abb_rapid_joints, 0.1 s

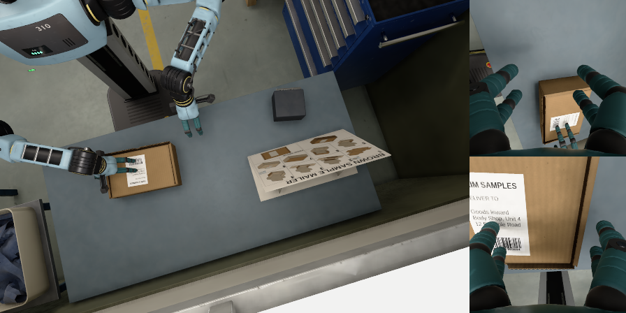R joints 66 10 -75 78 -116 94 -22, 485 4 106, 1 0 -100, -7 -100 0, 112, tips 19 -66 131, 19 66 131, -19 66 131, -19 -66 131. L joints 91 89 -93 129 79 -75 -143, 421 336 204, 29 -2 -96, 96 -7 29, 70, tips 18 43 131, 19 -43 132, -19 -43 131, -19 43 131. Torso joints 736. Base. Camera 685 408 1110, -12 4 -99, 28 96 0
T_ROB_R: MoveAbsJ [65.5,10.4,-75.2,78.2,-116.2,93.8,-22.3], vmax, fine, tool0;
T_ROB_R: g_MoveTo 111.7;
T_ROB_R: Set_thumb [18.8,-65.6,131.0];
T_ROB_R: Set_index [18.6,66.0,131.1];
T_ROB_R: Set_middle [-18.6,66.1,131.2];
T_ROB_R: Set_ring [-18.6,-65.6,131.1];
T_ROB_L: MoveAbsJ [91.3,89.1,-93.0,128.6,78.9,-75.2,-143.3], vmax, fine, tool0;
T_ROB_L: g_MoveTo 69.7;
T_ROB_L: Set_thumb [18.4,42.8,131.4];
T_ROB_L: Set_index [18.6,-43.1,131.6];
T_ROB_L: Set_middle [-18.6,-42.8,131.1];
T_ROB_L: Set_ring [-18.6,42.6,131.2];
Set_torso [736.4];
Set_base [0.0,0.0,0.0];

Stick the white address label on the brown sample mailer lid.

T_ROB_R: MoveAbsJ [64.4,10.7,-75.6,78.5,-116.7,93.1,-20.8], vmax, fine, tool0;
T_ROB_R: g_MoveTo 111.4;
T_ROB_R: Set_thumb [18.8,-65.7,130.9];
T_ROB_R: Set_index [18.6,65.9,131.2];
T_ROB_R: Set_middle [-18.6,66.0,131.3];
T_ROB_R: Set_ring [-18.6,-65.2,131.0];
T_ROB_L: MoveAbsJ [91.3,89.1,-93.0,128.5,78.8,-75.2,-143.3], vmax, fine, tool0;
T_ROB_L: g_MoveTo 70.2;
T_ROB_L: Set_thumb [18.4,43.0,131.4];
T_ROB_L: Set_index [18.6,-43.5,131.6];
T_ROB_L: Set_middle [-18.6,-43.2,131.1];
T_ROB_L: Set_ring [-18.6,42.7,131.2];
